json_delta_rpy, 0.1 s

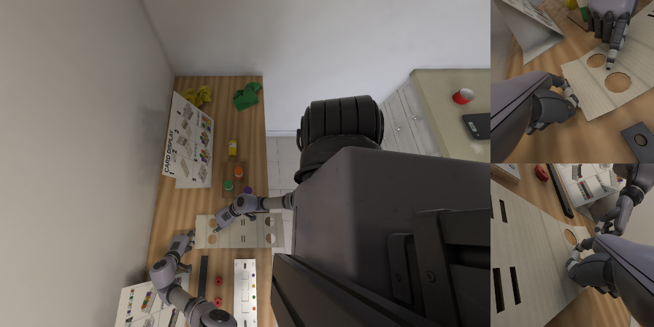R 285 -88 873, 26 -7 -96, 63 77 12, 0, tips 33 78 94, 27 115 119, 5 40 64, -11 38 59, -27 36 55. L 416 49 891, -14 12 -98, -14 98 14, 0, tips 33 -78 95, 26 -109 122, 5 -40 64, -11 -38 59, -27 -36 55. Base. Camera 167 -54 1854, 5 -34 -94, -99 -14 0

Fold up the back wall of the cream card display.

{"right": {"index": {"index_x": 0.0, "index_y": -1.2, "index_z": 0.6}}, "left": {"position": {"x": -2.4, "y": -1.0, "z": 5.3}}}
